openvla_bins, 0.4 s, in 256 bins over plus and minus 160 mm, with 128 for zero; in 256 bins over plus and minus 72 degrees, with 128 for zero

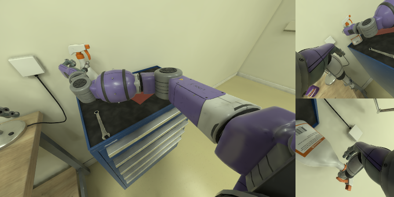R -328 -169 475, -3 -77 64, -100 0 -4, 53, tips 15 13 125, 24 80 126, 6 81 125, -10 40 66. L -349 87 229, -7 58 81, 28 80 -54, 96, tips 15 13 123, 24 -104 125, 7 -106 125, -10 -40 66. Camera 372, 0 -76 -65

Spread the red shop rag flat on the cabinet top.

129 141 109 128 128 128 142 128 128 128 128 128 128 128 128 128 128 128 128 128 128 128 128 128 128 255 128 128 128 128 128 128 128 128 128 128 128 128
